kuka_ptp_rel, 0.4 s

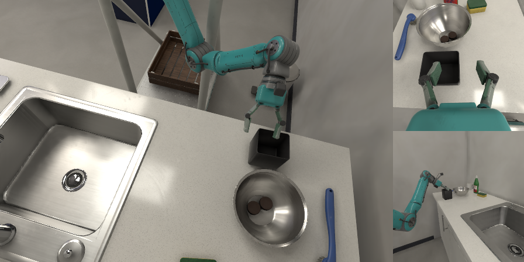R joints -56 37 97 -40 -94 35, 829 522 1035, 80 4 -59, 6 -100 0, 76. Camera 1176 385 1575, -48 -8 -87, -26 96 6

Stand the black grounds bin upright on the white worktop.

PTP_REL {A1 -4.24, A2 1.35, A3 6.74, A4 -3.67, A5 -7.87, A6 -3.42}
GRIP(96.0)
